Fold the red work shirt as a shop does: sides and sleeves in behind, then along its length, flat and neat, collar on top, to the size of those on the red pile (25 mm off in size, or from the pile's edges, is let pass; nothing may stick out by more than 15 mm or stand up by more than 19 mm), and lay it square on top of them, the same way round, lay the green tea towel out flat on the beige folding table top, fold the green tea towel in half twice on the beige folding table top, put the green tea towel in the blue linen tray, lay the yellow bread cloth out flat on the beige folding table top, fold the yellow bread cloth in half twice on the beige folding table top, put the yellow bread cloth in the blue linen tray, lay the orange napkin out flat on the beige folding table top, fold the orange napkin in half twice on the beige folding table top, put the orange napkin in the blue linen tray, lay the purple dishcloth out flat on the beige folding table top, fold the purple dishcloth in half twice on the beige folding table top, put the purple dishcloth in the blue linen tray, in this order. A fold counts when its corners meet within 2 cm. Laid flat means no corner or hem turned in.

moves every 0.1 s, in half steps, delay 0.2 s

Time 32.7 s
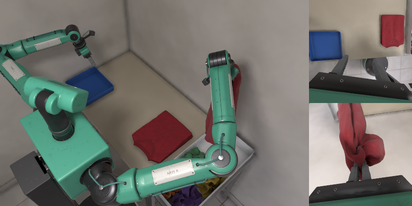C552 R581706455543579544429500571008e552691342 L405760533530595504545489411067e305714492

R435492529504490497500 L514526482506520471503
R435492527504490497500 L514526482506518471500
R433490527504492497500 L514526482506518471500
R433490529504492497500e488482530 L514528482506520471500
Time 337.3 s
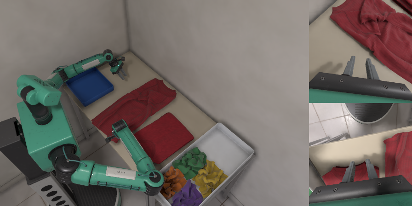C552 R453856447507600505436500577030e495798363 L440853590548586483466500406030e328826567

Le556562454
Le560558453
Le557546458
hold
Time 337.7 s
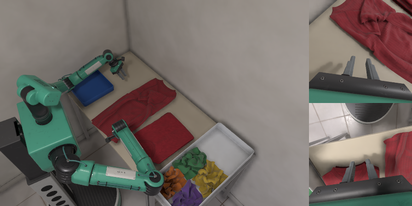C552 R453856447507600505436500577030e495798363 L440853590548586483466500406030e337840558

hold
hold
R503498506 L497496492500498502500
R510496515502502498500 L496496484500494502500
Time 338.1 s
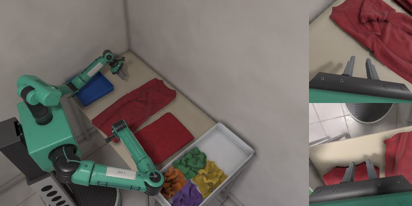C552 R453856447507600505436500577030e495798363 L440853590548586483466500406030e344846553

R520490530504506497500 L490494471500486502500
R530486542503510495505 L486492459500480502500
R540484557503514494500 L483490448500474502500e488528469
R546482568505516493497 L482490442501470504500
